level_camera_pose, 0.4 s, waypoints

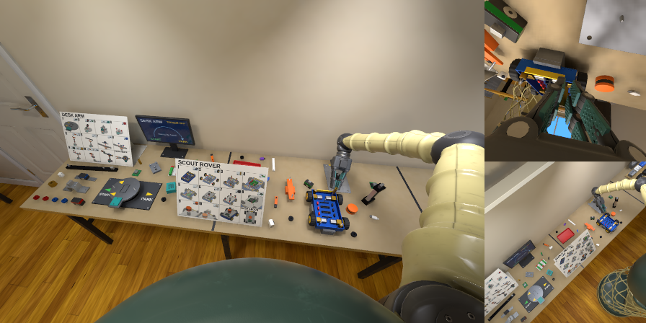R 473 804 568, -24 66 -71, 95 2 -30, 12. Base. Camera 1666, 0 74 67, 100 0 0
R618701392476566429595502470012 B500500500

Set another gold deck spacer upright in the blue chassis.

R618703392476566429595502470000
